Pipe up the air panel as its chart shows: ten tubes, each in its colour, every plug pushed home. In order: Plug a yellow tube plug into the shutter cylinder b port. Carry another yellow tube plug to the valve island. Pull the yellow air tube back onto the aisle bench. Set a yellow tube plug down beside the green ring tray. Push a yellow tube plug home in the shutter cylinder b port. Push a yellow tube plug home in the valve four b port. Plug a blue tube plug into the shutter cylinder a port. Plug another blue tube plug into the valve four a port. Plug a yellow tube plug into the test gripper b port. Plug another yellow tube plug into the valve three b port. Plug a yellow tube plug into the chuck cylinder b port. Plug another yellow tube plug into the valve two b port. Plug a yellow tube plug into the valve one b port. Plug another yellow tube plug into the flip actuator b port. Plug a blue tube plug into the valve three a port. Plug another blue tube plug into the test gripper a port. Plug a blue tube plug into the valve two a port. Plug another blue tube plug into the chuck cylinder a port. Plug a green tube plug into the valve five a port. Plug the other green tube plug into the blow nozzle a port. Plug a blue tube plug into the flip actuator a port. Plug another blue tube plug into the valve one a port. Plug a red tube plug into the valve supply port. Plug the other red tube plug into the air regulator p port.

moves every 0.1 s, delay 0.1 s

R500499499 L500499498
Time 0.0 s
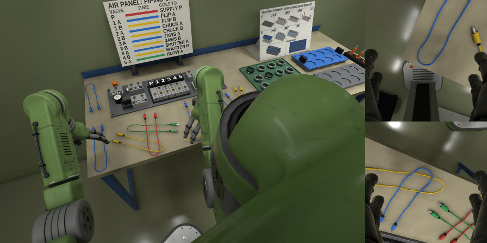C553 R521657357504600500429503430126t518426647i518574647m482574647r482426647e527621286 L410655334500600502570498571126t518574647i518426647m482426647r482574647e436620263 E455553

hold
hold
R500499498
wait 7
L497500497500499501500
L492502494500497503500
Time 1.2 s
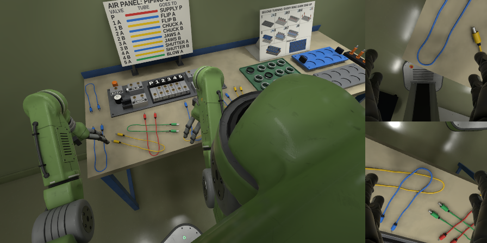C553 R521657357504600500429503430126t518426647i518574647m482574647r482426647e527620286 L410655334500600502570498571126t518574647i518426647m482426647r482574647e436620263 E455553

L487505491499495505500
L481507487499493508500
L475509483499491510500
L469510479498489513500
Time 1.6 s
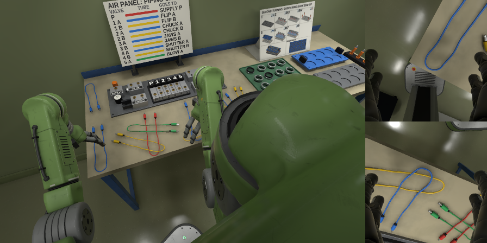C553 R521657357504600500429503430126t518426647i518574647m482574647r482426647e527620286 L404657331493600501565504575126t518574647i518426647m482426647r482574647e436622261 E455553

L462512474498487515500
L456513467497486517500
L450513460497485520500
L446513453497484522500
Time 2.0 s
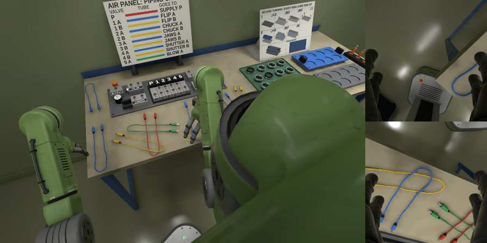C553 R521657357504600500429503430126t518426647i518574647m482574647r482426647e527620286 L388662321474596495549518585126t518574647i518426647m482426647r482574647e435628256 E455553

L444511447498483524500
L444506442498483527500
L446502438498485529500
L449497436499486530500
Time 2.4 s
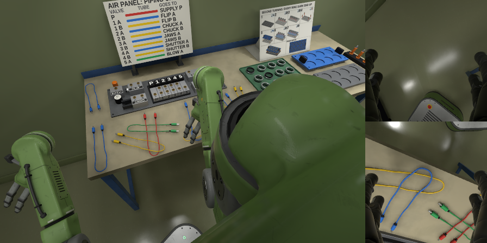C553 R521657357504600500429503430126t518426647i518574647m482574647r482426647e527620286 L364666300447583482519532593126t518574647i518426647m482426647r482574647e435637245 E455553

L454492435500488531500
L459487435500491533500
L466484437501494533500
L474480441502497532500
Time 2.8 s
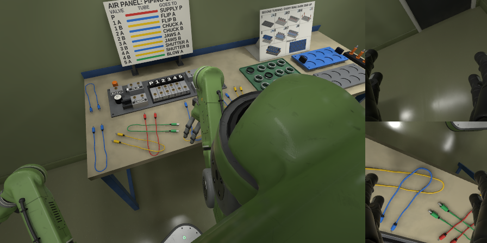C553 R521657357504600500429503430126t518426647i518574647m482574647r482426647e527620286 L342661270418549470485532593126t518574647i518426647m482426647r482574647e442647225 E455553

L483479447502501531500
L492479454502506529500
L499480467503511526500
L503480491507517522500
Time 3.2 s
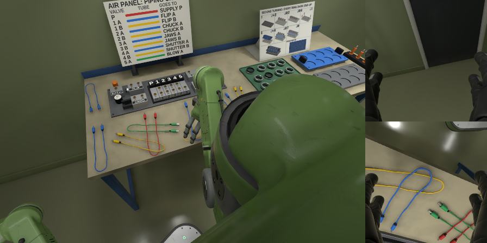C553 R521657357504600500429503430126t518426647i518574647m482574647r482426647e527620286 L336652251405518473477521595126t518574647i518426647m482426647r482574647e450651213 E455553

L504479523511524518500
L506480548515530513500
L512483561517534508500
L520487564517536502500
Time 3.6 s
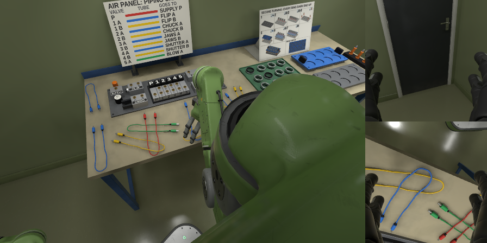C553 R521657357504600500429503430126t518426647i518574647m482574647r482426647e527621287 L338642258400495504504503600126t518574647i518426647m482426647r482574647e459652205 E455553

L529493564516537497500
L537497561515537493500
L543502555513536489500
L543500546511534488500
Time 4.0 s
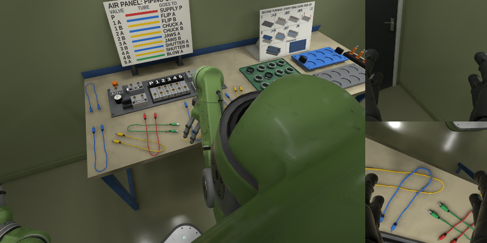C553 R521657357504600500429503430126t518426647i518574647m482574647r482426647e527621286 L350639284414492550550480584126t518574647i518426647m482426647r482574647e461651203 E455553

L501499499500500500500
hold
hold
hold
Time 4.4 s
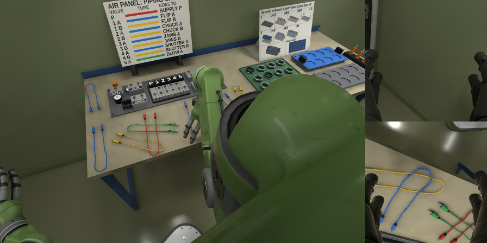C553 R521657357504600500429503430126t518426647i518574647m482574647r482426647e527621287 L354640289419493559558475577126t518574647i518426647m482426647r482574647e462649202 E455553

hold
L501499499
R502499499
R503500500501500498500
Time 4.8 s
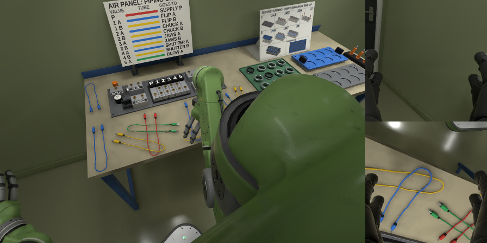C553 R521657357504600500429503430126t518426647i518574647m482574647r482426647e527621286 L353640288419493558557475578126t518574647i518426647m482426647r482574647e462649202 E455553

R506500502502499496500
R510501505502499493500
R514500508503498491500
R518499510505497488500
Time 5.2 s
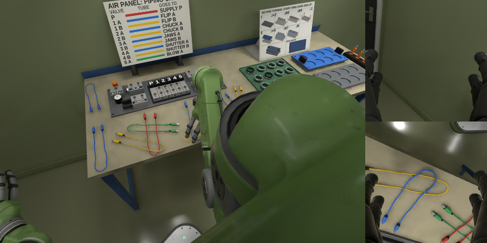C553 R524657358510600502430508430126t518426647i518574647m482574647r482426647e527621287 L353640288419493558557475578126t518574647i518426647m482426647r482574647e462649202 E455553

R522498512506497485500
R524495515507497482500
R527491517508496480500
R528486520510495477500
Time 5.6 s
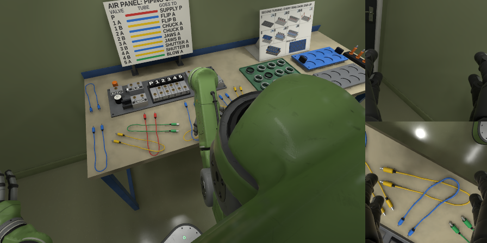C553 R533656364529595510436527428126t518426647i518574647m482574647r482426647e526624288 L353640288419493558557475578126t518574647i518426647m482426647r482574647e462649202 E455553

R529480522511495475500
R529475523512495473500
R528470523512495471500
R526466522513495469500
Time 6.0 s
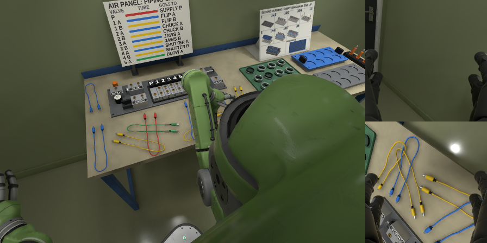C553 R546648374558577526456556430126t518426647i518574647m482574647r482426647e525628289 L353640288419493558557475578126t518574647i518426647m482426647r482574647e462649202 E455553

R524464519513495468500e498516497
R520463516513495466500
R514463514513493465500
R505463513513491465500
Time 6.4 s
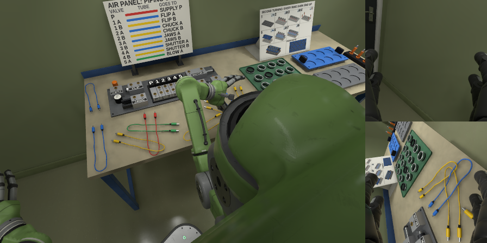C553 R557632383582539541492580440126t518426647i518574647m482574647r482426647e524632289 L353639288419493558557475578126t518574647i518426647m482426647r482574647e462649202 E455553

R496466513513488466500e504517484 Le500499500
R487470514514485470500
R480478514516481477500
R477488513518477485500
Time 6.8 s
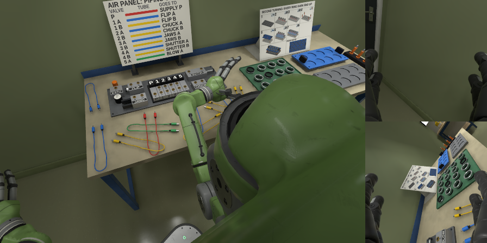C553 R557615390582491557538582458126t518426647i518574647m482574647r482426647e526638283 L353639288419493558557475578126t518574647i518426647m482426647r482574647e462649202 E455553

R478497512518473494500
R479502510516470502500
R477504509513468509500
R476505507511467514500
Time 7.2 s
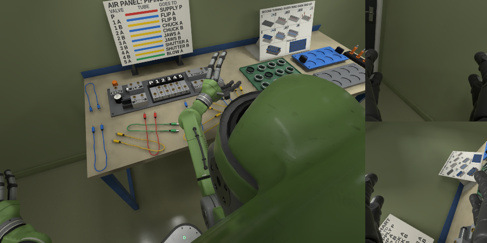C553 R546612397556467576555583496126t518426647i518574647m482574647r482426647e528642274 L353639288419493558557475578126t518574647i518426647m482426647r482574647e462649202 E455553

R474505505508467517500
R472505502505466519500
R469505498501466520500
R466504496498467516500
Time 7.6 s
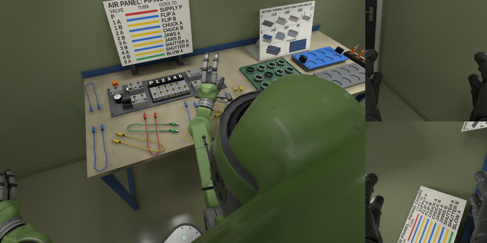C553 R534614401524465591529592527126t518426647i518574647m482574647r482426647e529644267 L353639289419493558557475578126t518574647i518426647m482426647r482574647e462649202 E455553

R462500495496470507500
R458495496495473495500e497496499
R456493497496476482500
R457493498498480472500
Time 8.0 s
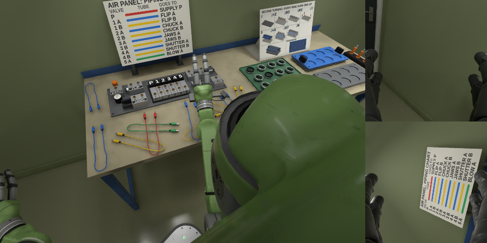C553 R516615400488471595507595530126t518426647i518574647m482574647r482426647e529644263 L353639289419493558557475578126t518574647i518426647m482426647r482574647e462649202 E455553

R461496497500482466500
R467500496501484465500
R475505495500485465500
R482509494499487466500
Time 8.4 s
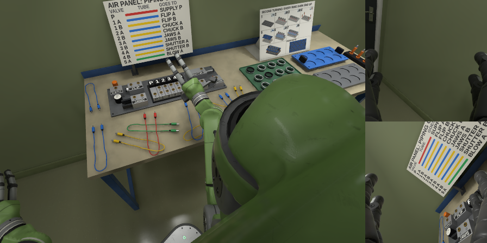C553 R498614399455486588540585534126t518426647i518574647m482574647r482426647e528643269 L353639288419493558557475578126t518574647i518426647m482426647r482574647e462649202 E455553

R490512493499488467500
R497514493499490468500
R503515493498491470500
R507514493497492472500
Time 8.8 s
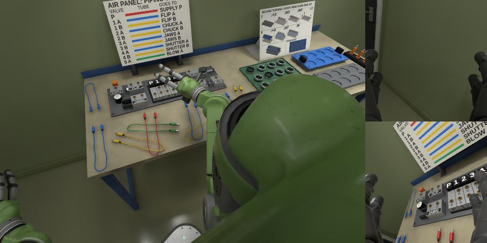C553 R492620397440513579569559542126t518426647i518574647m482574647r482426647e528641275 L353639288419493558557475578126t518574647i518426647m482426647r482574647e462649202 E455553

R511512493497494474500
R514511493497495476500
R516510493497495479500
R516509494497496481500
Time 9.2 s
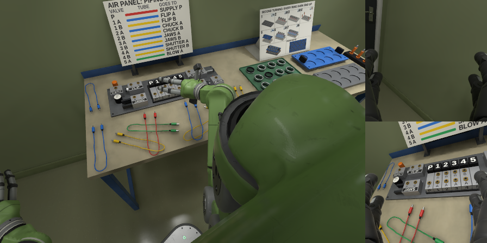C553 R496626394443538573582531548126t518426647i518574647m482574647r482426647e528638280 L353639288419493558557475578126t518574647i518426647m482426647r482574647e462649202 E455553

R516507494497497483500
R516505494497498485500
R515503495497499487500
R512503496498499489500
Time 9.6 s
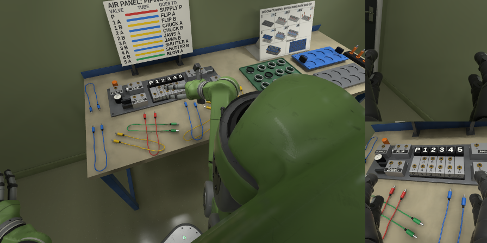C553 R503630392451554568585512551126t518426647i518574647m482574647r482426647e529636282 L353639288419493558557475578126t518574647i518426647m482426647r482574647e462649202 E455553

R510502496498499492500
R508501497499499494500
hold
hold
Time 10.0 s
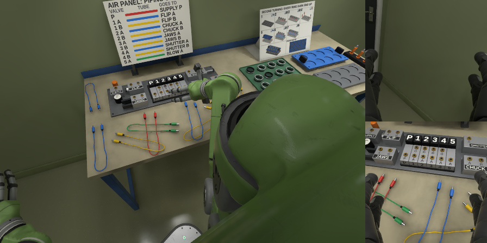C553 R507632390457562566585503552126t518426647i518574647m482574647r482426647e529635284 L353639288419493558557475578126t518574647i518426647m482426647r482574647e462649202 E455553

hold
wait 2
R501499498
hold
R501499498
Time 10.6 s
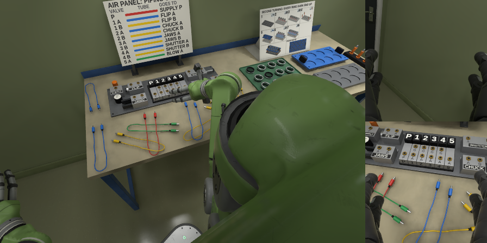C553 R508632390458562566585502552126t518426647i518574647m482574647r482426647e529635284 L353639288419493558557475578126t518574647i518426647m482426647r482574647e462649202 E455553

hold
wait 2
L500496499501500501500
L499488500502501503500
L499477501504503506500
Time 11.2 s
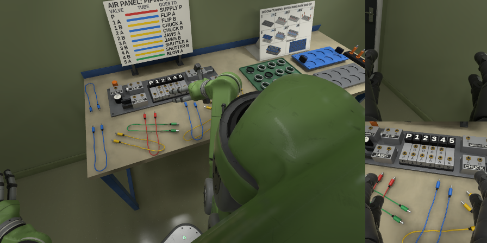C553 R508632390458562566585502552126t518426647i518574647m482574647r482426647e529635284 L353638288419492558558475578126t518574647i518426647m482426647r482574647e462649202 E455553

L499467502506505509500
L501458504507507512500
L504451506507510514500e492496506
L508448508506513514500e490498507
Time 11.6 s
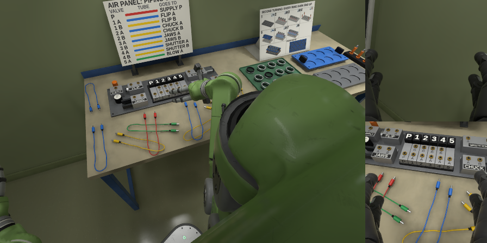C553 R508632390458562566585502552126t518426647i518574647m482574647r482426647e529635284 L354623290426476562567478571126t518574647i518426647m482426647r482574647e460648204 E455553

L512452510503515514500
Re500499500 L515458511499517513500e487499508
L516468511494519510500
L514481510488518506500
